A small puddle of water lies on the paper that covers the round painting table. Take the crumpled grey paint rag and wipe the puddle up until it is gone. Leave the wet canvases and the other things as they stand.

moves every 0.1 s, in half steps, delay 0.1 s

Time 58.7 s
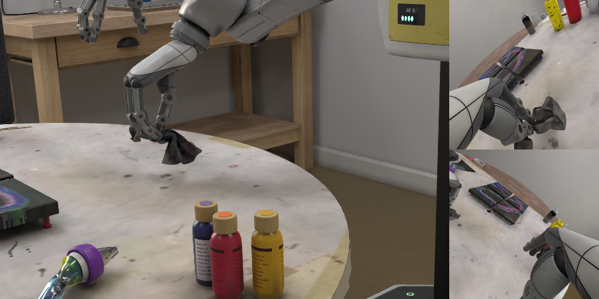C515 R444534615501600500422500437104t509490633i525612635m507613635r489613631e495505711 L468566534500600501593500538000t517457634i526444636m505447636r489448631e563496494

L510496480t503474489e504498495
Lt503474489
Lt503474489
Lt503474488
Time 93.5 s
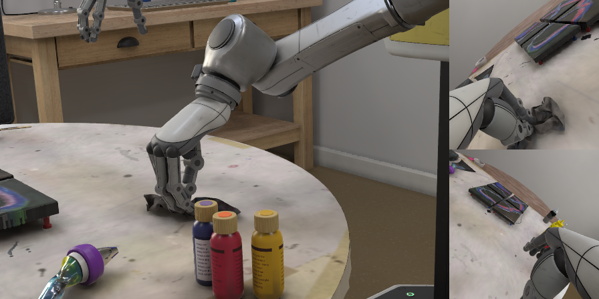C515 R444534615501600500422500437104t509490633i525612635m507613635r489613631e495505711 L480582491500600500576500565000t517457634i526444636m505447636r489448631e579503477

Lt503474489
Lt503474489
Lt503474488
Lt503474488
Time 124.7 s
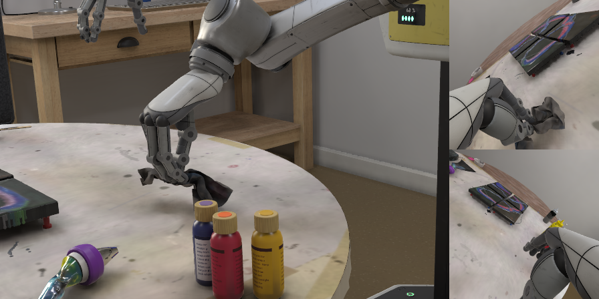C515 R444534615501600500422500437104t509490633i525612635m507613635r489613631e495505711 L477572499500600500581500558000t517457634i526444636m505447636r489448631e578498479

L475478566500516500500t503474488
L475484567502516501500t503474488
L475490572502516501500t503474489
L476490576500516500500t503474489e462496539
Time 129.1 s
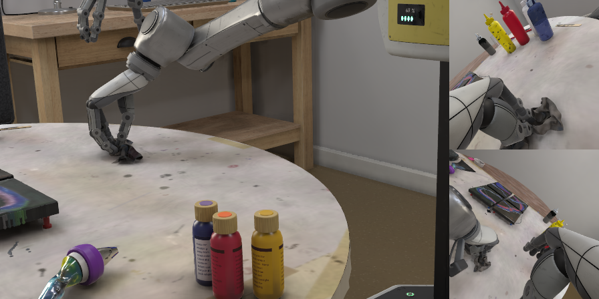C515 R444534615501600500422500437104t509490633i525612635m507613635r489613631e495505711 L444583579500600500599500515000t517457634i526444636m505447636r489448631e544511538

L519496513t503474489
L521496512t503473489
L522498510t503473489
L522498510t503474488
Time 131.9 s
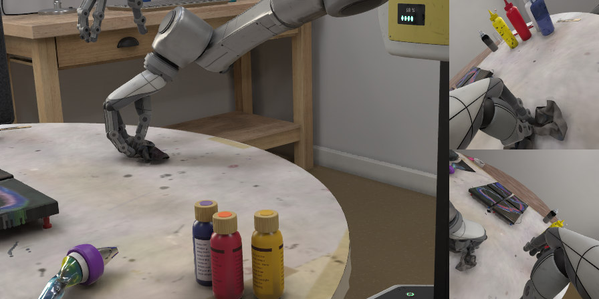C515 R444534615501600500422500437104t509490633i525612635m507613635r489613631e495505711 L452583573501600500599499515000t517457634i526444636m505447636r489448631e547509525

L485498490t503474489e496498518
L481496493t503474489e493500523
L481496495t503474489
L482496497t503473489
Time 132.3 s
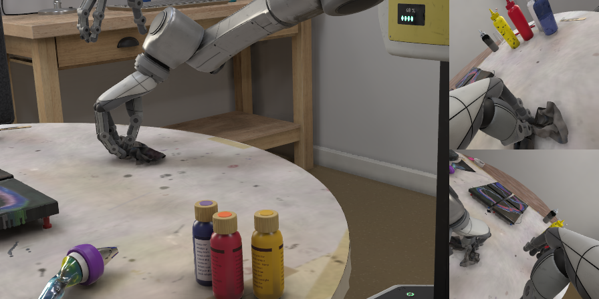C515 R444535615501600500422500437104t509490633i525612635m507613635r489613631e495505711 L448583571501600500599499515000t517457634i526444636m505447636r489448631e546508528

L482496497t503473489
L484498503t503474488
L489498513t503474488
L497498518t503474488
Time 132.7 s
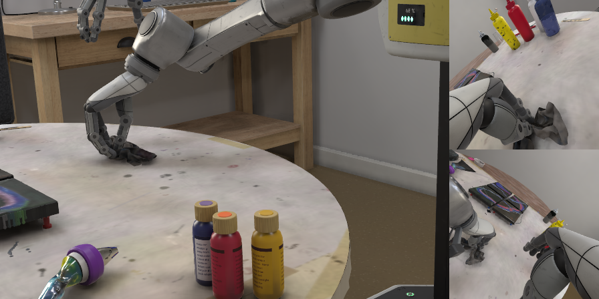C515 R444534615501600500422500437104t509490633i525612635m507613635r489613631e495505711 L443583572501600500599499515000t517457634i526444636m505447636r489448631e545510533

L505498521t503474488
L508498520t503474488
L512498519t503474488
L515498518t503474488
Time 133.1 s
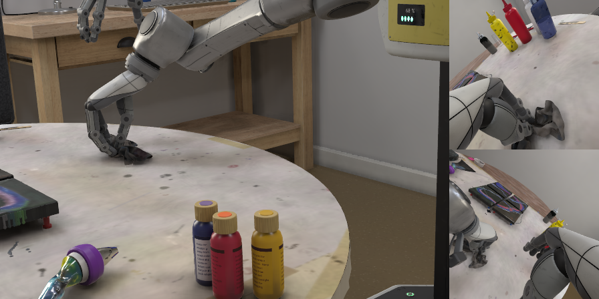C515 R444534615501600500422500437104t509490633i525612635m507613635r489613631e495505711 L444583576500600500599500515000t517457634i526444636m505447636r489448631e544510536

L518496515t503474489
L519496511t503474489
L520496510t503474489
L522498510t503474488
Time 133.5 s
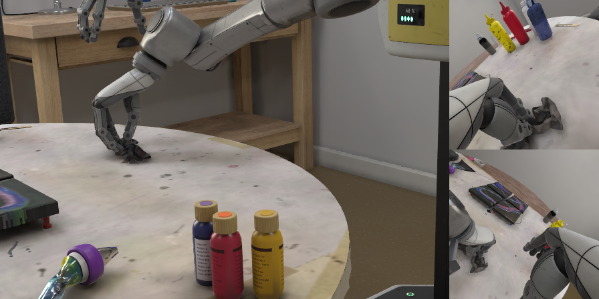C515 R444534615501600500422500437104t509490633i525612635m507613635r489613631e495505711 L447583579500600500599500515000t517457634i526444636m505447636r489448631e544510535

L523500513t503473488e501496496
L524500511t503473488e499496497
L524498509t503474489e500496496
L526498505t503474488e501496492
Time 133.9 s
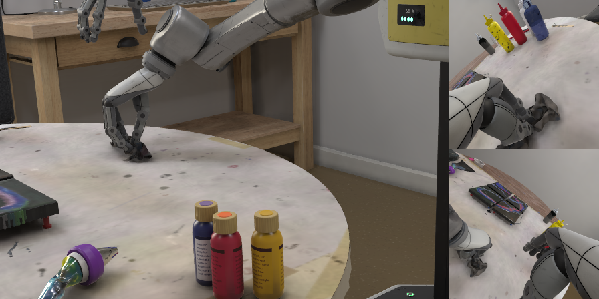C515 R444534615501600500422500437104t509490633i525612635m507613635r489613631e495505711 L451583581500600500599500515000t517457634i526444636m505447636r489448631e545509533

L525498501t503474488
L525498496t503474488
L524500492t503474489
L521500489t503474489
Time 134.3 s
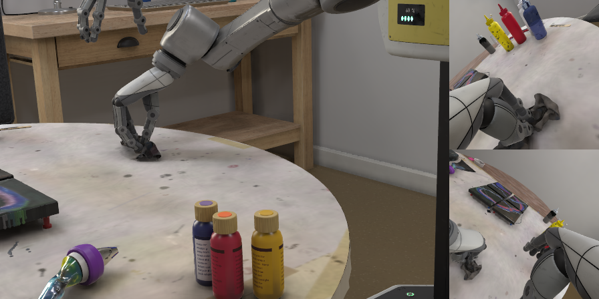C515 R444534615501600500422500437104t509490633i525612635m507613635r489613631e495505711 L455583581500600500599500515000t517457634i526444636m505447636r489448631e546507529

L518498485t503474489
L515498482t503473489
L511500481t503473489
L508500479t503474488
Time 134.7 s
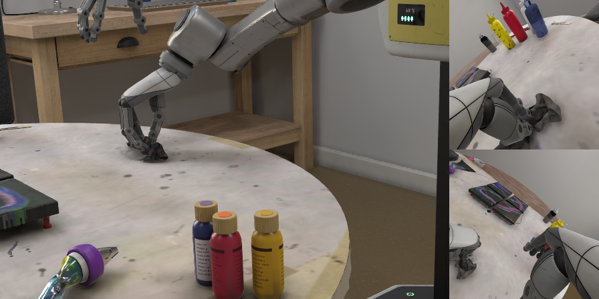C515 R444534615501600500422500437104t509490633i525612635m507613635r489613631e495505711 L458583578500600500599500515000t517457634i526444636m505447636r489448631e547507524

L504498478t503474488
L500498478t503474488
L495496479t503474488
L493496478t503474488
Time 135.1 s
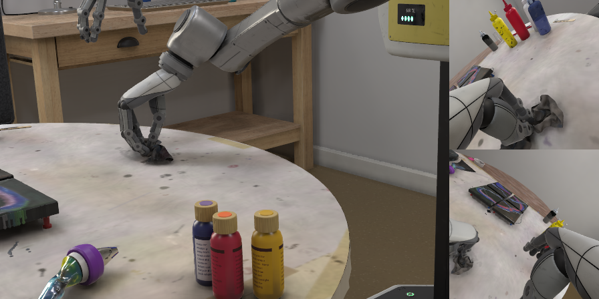C515 R444534615501600500422500437104t509490633i525612635m507613635r489613631e495505711 L458583574500600500599500515000t517457634i526444636m505447636r489448631e548507521

L491496479t503474488
L490498481t503474488
L489498483t503474489
L489498485t503474489e497500507
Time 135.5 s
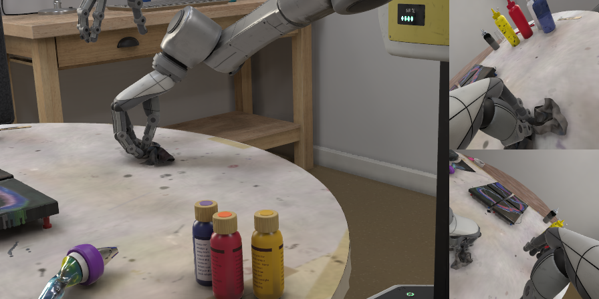C515 R444534615501600500422500437104t509490633i525612635m507613635r489613631e495505711 L456583570501600500599499515000t517457634i526444636m505447636r489448631e548507520

L487498484t503474489e499498508
L486498486t503474488
L485498488t503473488
L484500492t503474488
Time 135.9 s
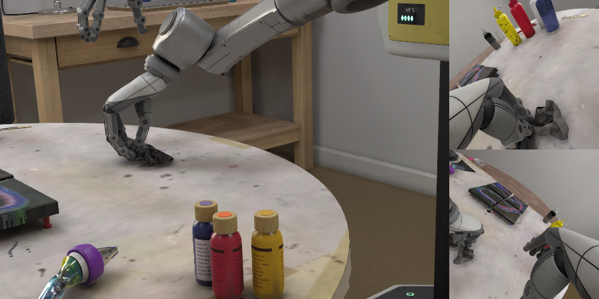C515 R444534615501600500422500437104t509490633i525612635m507613635r489613631e495505711 L452583567501600500599499515000t517457634i526444636m505447636r489448631e548507521

L482498496t503474489
L484498498t503474489
L483496500t503474489
L482496502t503474489
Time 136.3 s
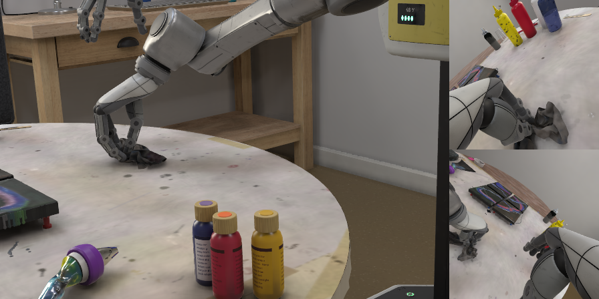C515 R444534615501600500422500437104t509490633i525612635m507613635r489613631e495505711 L449583566501600500599499515000t517457634i526444636m505447636r489448631e547508524

L486496508t503473488
L494498511t503474488
Lt503474488
L502496501t503474489
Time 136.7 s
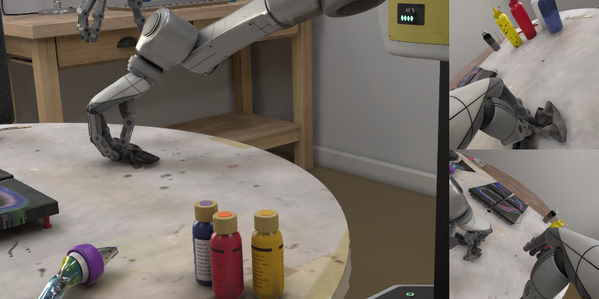C515 R444534615501600500422500437104t509490633i525612635m507613635r489613631e495505711 L446583568501600500599499515000t517457634i526444636m505447636r489448631e546509528

Lt503474489
Lt503474489
Lt503474489
L502498505t503474488
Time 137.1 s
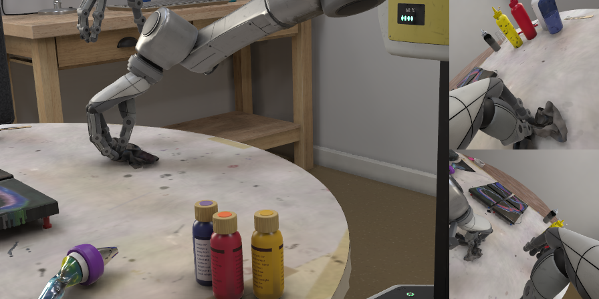C515 R444534615501600500422500437104t509490633i525612635m507613635r489613631e495505711 L445583568500600500599500515000t517457634i526444636m505447636r489448631e546509528

L503498514t503474488
L508498520t503474488
L510498519t503474489
L513498516t503474489
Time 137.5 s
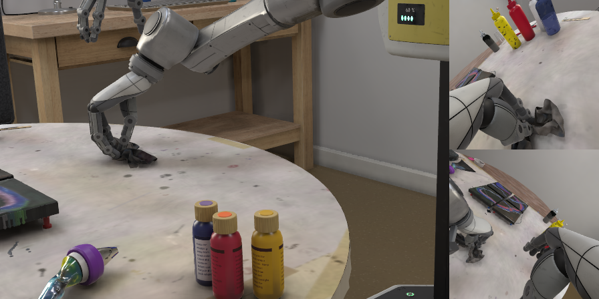C515 R444534615501600500422500437104t509490633i525612635m507613635r489613631e495505711 L446583571500600500599500515000t517457634i526444636m505447636r489448631e546509529

L515498516t503474489
L518498515t503473489e496496505
L520500514t503473489e500494500
L521498512t503474488
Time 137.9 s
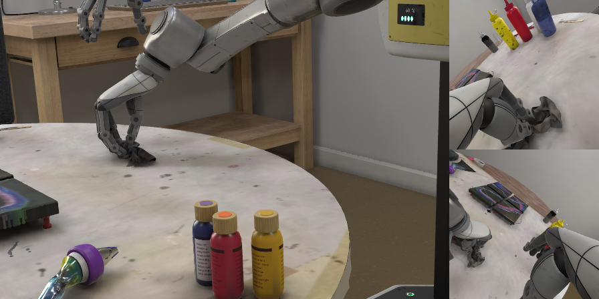C515 R444535615501600500422500437104t509490633i525612635m507613635r489613631e495505711 L449583574500600500599500515000t517457634i526444636m505447636r489448631e546508529

L522498510t503474488
L522498508t503474488
L522498508t503474488
L523498507t503474488
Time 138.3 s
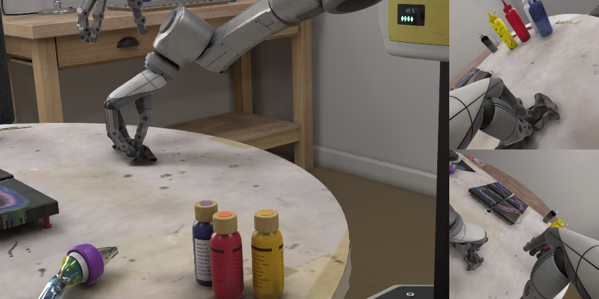C515 R444534615501600500422500437104t509490633i525612635m507613635r489613631e495505711 L452583576500600500599500515000t517457634i526444636m505447636r489448631e546507527

L525500501t503474488
L527500497t503474488
L525500496t503474489
L524500494t503474489
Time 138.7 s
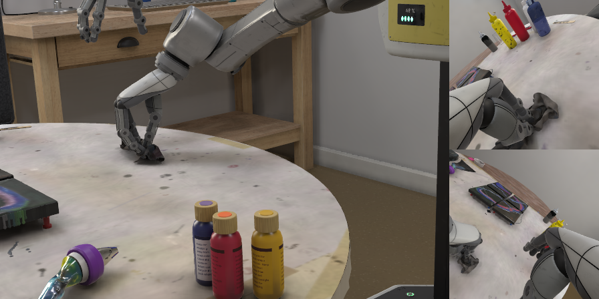C515 R444534615501600500422500437104t509490633i525612635m507613635r489613631e495505711 L457583576500600500599500515000t517457634i526444636m505447636r489448631e547507524

L521500491t503474489
L518500485t503474488
L514500480t503474488
L510498478t503474489e505492487
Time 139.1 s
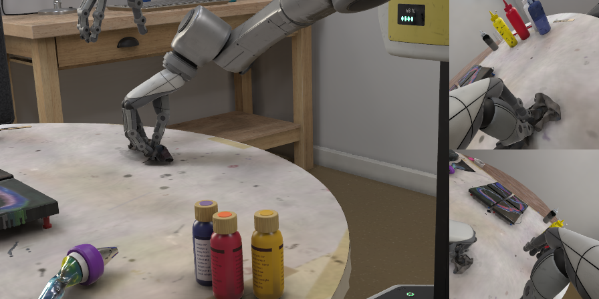C515 R444534615501600500422500437104t509490633i525612635m507613635r489613631e495505711 L461583574500600500599500515000t517457634i526444636m505447636r489448631e549507520

L504498478t503474489
L501498479t503474489
L500500478t503474489
L498498478t503474489
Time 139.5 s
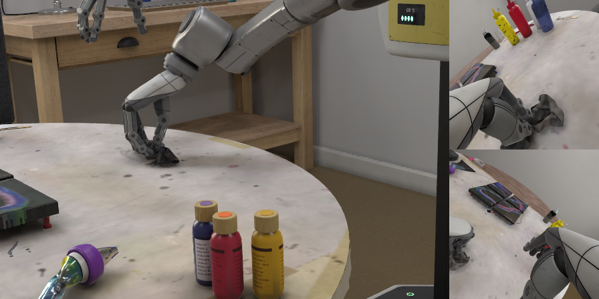C515 R444534615501600500422500437104t509490633i525612635m507613635r489613631e495505711 L461583570500600500599500515000t517457634i526444636m505447636r489448631e550505516

L493498478t503474489
L490498481t503474488
L489496483t503474488
L487496484t503474489
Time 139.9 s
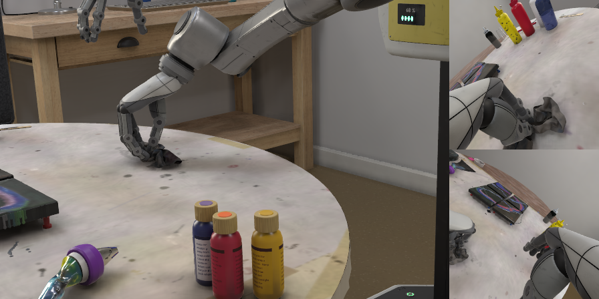C515 R444534615501600500422500437104t509490633i525612635m507613635r489613631e495505711 L459583566500600500599499515000t517457634i526444636m505447636r489448631e550505515

L486496486t503474489
L486498486t503474489
L485498488t503474488
L485498490t503474488
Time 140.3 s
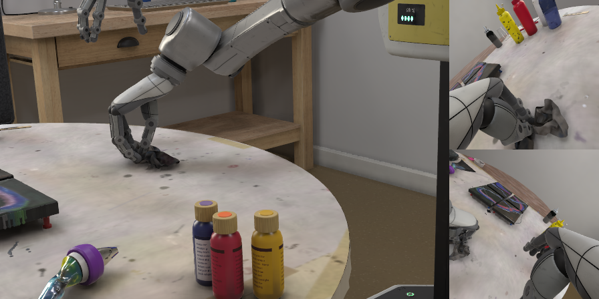C515 R444534615501600500422500437104t509490633i525612635m507613635r489613631e495505711 L456583563501600500599499515000t517457634i526444636m505447636r489448631e550506516

L484498492t503474489
L483498494t503474489
L481498495t503474489
L481498499t503474489
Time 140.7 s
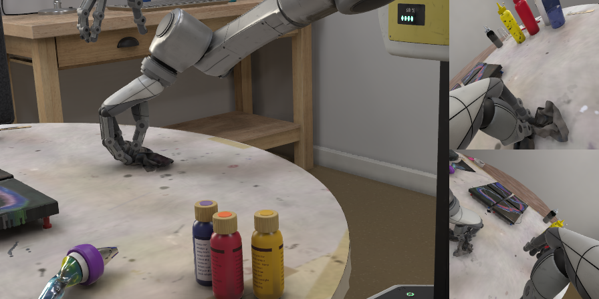C515 R444534615501600500422500437104t509490633i525612635m507613635r489613631e495505711 L452583561501600500599499515000t517457634i526444636m505447636r489448631e549507518

L483496504t503474489
L489496513t503474489e489500528
L495496519t503474488
L502496522t503474488
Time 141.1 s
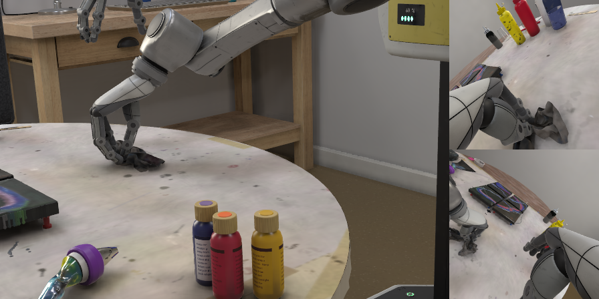C515 R444535615501600500422500437104t509490633i525612635m507613635r489613631e495505711 L448583563501600500599499515000t517457634i526444636m505447636r489448631e548507522

L509496521t503474488
L513498518t503474489
L515500518t503474489
L517500517t503474489
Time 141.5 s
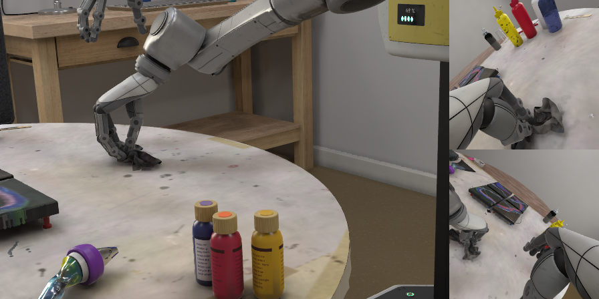C515 R444534615501600500422500437104t509490633i525612635m507613635r489613631e495505711 L449583567500600500599500515000t517457634i526444636m505447636r489448631e547507524

L520498516t503474489
L521498512t503474488
L522498508t503474488
L524498509t503474488
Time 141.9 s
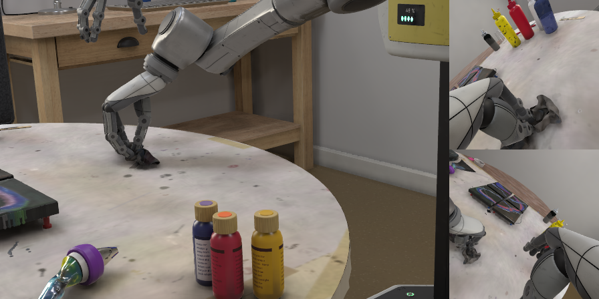C515 R444534615501600500422500437104t509490633i525612635m507613635r489613631e495505711 L453583570500600500599500515000t517457634i526444636m505447636r489448631e547507523

L522498508t503474489
L522498508t503474489e501494496
L524496505t503474489
L525496503t503474489
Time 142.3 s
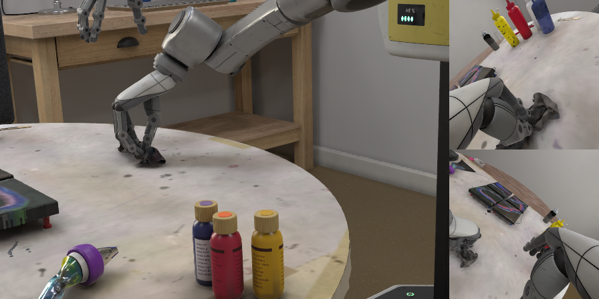C515 R444534615501600500422500437104t509490633i525612635m507613635r489613631e495505711 L457583572500600500599500515000t517457634i526444636m505447636r489448631e548506521

L524498498t503474488
L524500494t503474488
L522498491t503474489
L519498490t503474489
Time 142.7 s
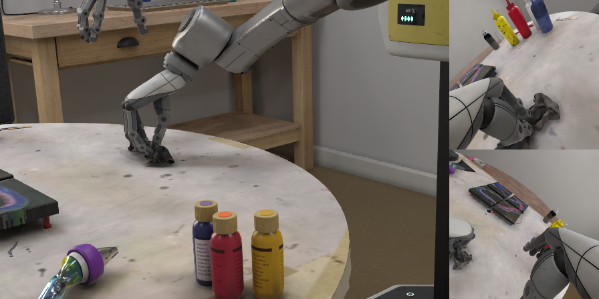C515 R444534615501600500422500437104t509490633i525612635m507613635r489613631e495505711 L461583571500600500599500515000t517457634i526444636m505447636r489448631e549505517

L514498486t503474489
L511498481t503474489
L508498478t503474488
L505498481t503474488
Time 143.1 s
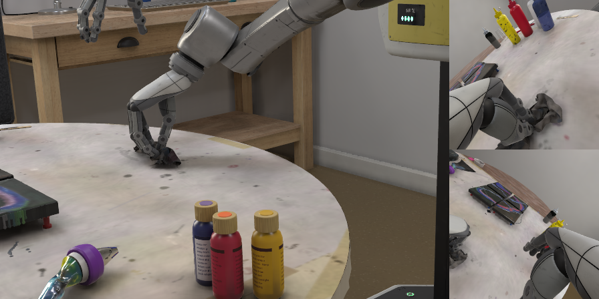C515 R444534615501600500422500437104t509490633i525612635m507613635r489613631e495505711 L464583568500600500599500515000t517457634i526444636m505447636r489448631e551505513

Lt503474488
Lt503474489
Lt503474489
Lt503474489
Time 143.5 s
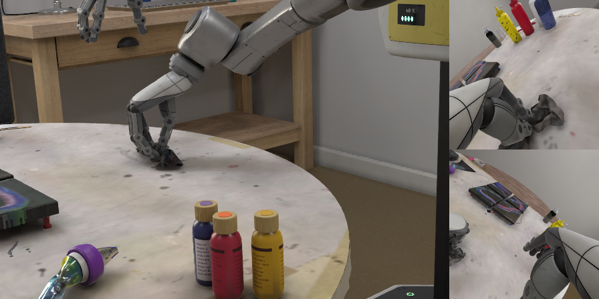C515 R444534615501600500422500437104t509490633i525612635m507613635r489613631e495505711 L464583566500600500599500515000t517457634i526444636m505447636r489448631e552505512

L502498494t503474489
L500496487t503474488
L496496482t503474488
L492498480t503474489e500498500
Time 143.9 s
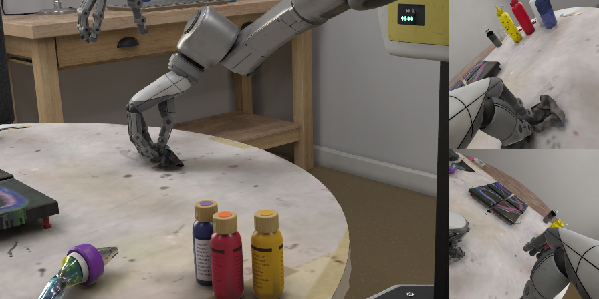C515 R444534615501600500422500437104t509490633i525612635m507613635r489613631e495505711 L463583564500600500599500515000t517457634i526444636m505447636r489448631e552505511

L492498482t503474489e499496502
L492498482t503474489
L492498482t503474488
L492498480t503474488
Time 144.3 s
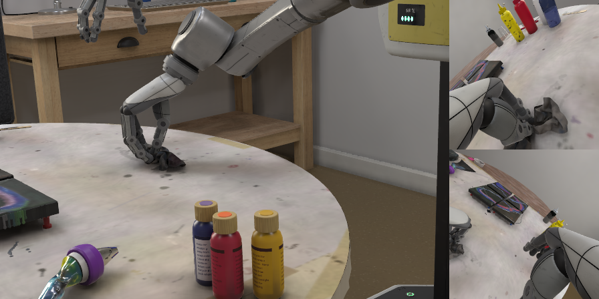C515 R444534615501600500422500437104t509490633i525612635m507613635r489613631e495505711 L461583561501600500599499515000t517457634i526444636m505447636r489448631e552504511

L493496478t503474489
L498496478t503474489
L500498478t503474489
L502498477t503474488
